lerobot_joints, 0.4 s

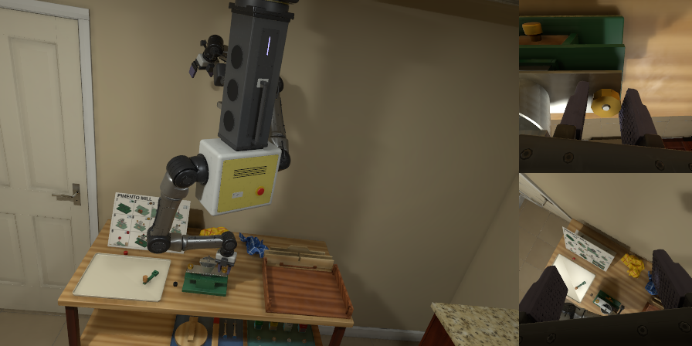R joints 142 14 -85 78 -75 99 58, 450 -10 997, 58 5 -81, 14 -99 4, 94. L joints 14 13 -107 106 9 -89 -117, 28 -22 121, 0 0 -100, -69 -72 0, 36. Torso joints 774. Base. Camera -1129 753 1315, 72 -55 -42, -54 -82 16
{"right_j1.pos": 142.1, "right_j2.pos": 14.0, "right_j3.pos": -85.1, "right_j4.pos": 77.9, "right_j5.pos": -74.7, "right_j6.pos": 99.4, "right_j7.pos": 58.4, "right_grip.pos": 100, "left_j1.pos": 13.5, "left_j2.pos": 13.1, "left_j3.pos": -107.2, "left_j4.pos": 105.7, "left_j5.pos": 9.1, "left_j6.pos": -89.2, "left_j7.pos": -117.0, "left_grip.pos": 38, "t1.pos": 774.2, "forward.pos": 0.0, "left.pos": 0.0, "turn_left.pos": 0.0}

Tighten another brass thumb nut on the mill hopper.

{"right_j1.pos": 142.1, "right_j2.pos": 14.0, "right_j3.pos": -85.2, "right_j4.pos": 77.8, "right_j5.pos": -74.7, "right_j6.pos": 99.5, "right_j7.pos": 58.4, "right_grip.pos": 100, "left_j1.pos": -0.8, "left_j2.pos": 15.3, "left_j3.pos": -91.1, "left_j4.pos": 105.7, "left_j5.pos": -1.2, "left_j6.pos": -90.3, "left_j7.pos": -80.0, "left_grip.pos": 38, "t1.pos": 774.2, "forward.pos": 0.0, "left.pos": 0.0, "turn_left.pos": 0.0}
